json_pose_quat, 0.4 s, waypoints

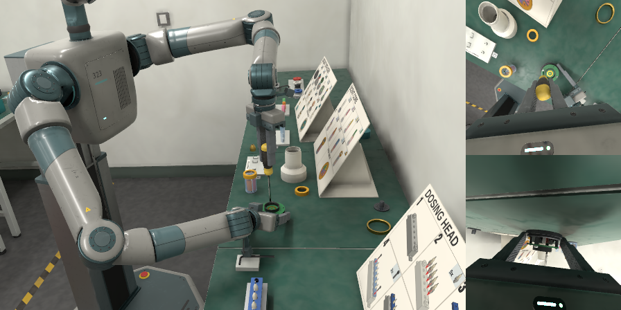R 601 47 18, 8 90 -44, -100 9 -1, 91. L 586 77 192, 0 0 -100, 82 -57 0, 29. Base. Camera 963 -1026 780, -37 82 -44, 93 37 -9
{"right": {"position": [0.601, 0.047, 0.018], "rotation": [0.393, -0.574, 0.624, 0.356], "gripper": 0.091}, "left": {"position": [0.586, 0.077, 0.192], "rotation": [0.001, -0.887, -0.461, -0.001], "gripper": 0.029}, "base": [0.000, 0.000, 0.000]}

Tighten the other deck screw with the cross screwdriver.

{"right": {"position": [0.601, 0.047, 0.017], "rotation": [0.390, -0.574, 0.625, 0.357], "gripper": 0.081}, "left": {"position": [0.585, 0.081, 0.186], "rotation": [-0.001, -0.999, 0.049, -0.001], "gripper": 0.000}}
